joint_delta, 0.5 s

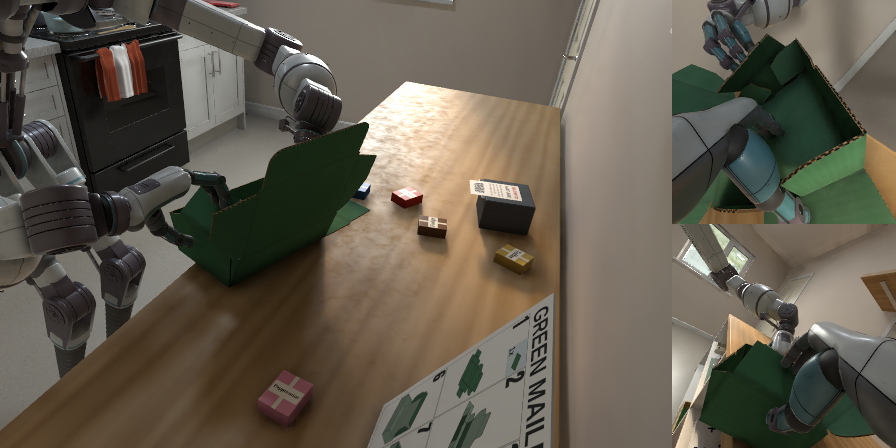R joints 31 35 -1 112 99 -66 -54, 612 -177 958, 22 59 -78, 26 73 63, 71, tips 21 13 153, 30 104 154, 6 103 154. L joints 85 38 -75 96 91 -56 -57, 697 10 872, 20 -6 -98, 19 98 -2, 115, tips 24 10 151, 30 -121 156, 6 -130 154. Torso joints 477. Base. Camera 1086 -780 1416, -29 80 -52, 92 38 7

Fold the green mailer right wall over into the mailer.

R531513442496426497542500t500500500i500499500m500500500 L496499499495499503496485t502499500i501506501m500500500 B500500500
